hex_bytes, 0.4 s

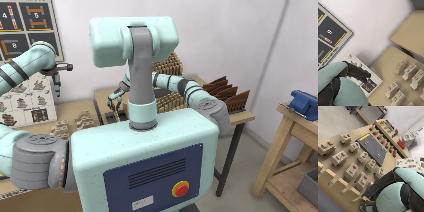R -205 568 886, -4 100 -1, -94 -4 -34, 2, tips 13 33 105, 18 47 106, 3 47 106. L -408 396 753, 0 100 0, 40 0 -92, 81, tips 13 10 103, 18 -89 104, 3 -89 105. Base. Camera 658, 2 52 85, 100 -4 0

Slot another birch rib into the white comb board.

82A79A6D18027F8881FED800800800800800800800800800800800800800800800000800800800800800800800800800800800800
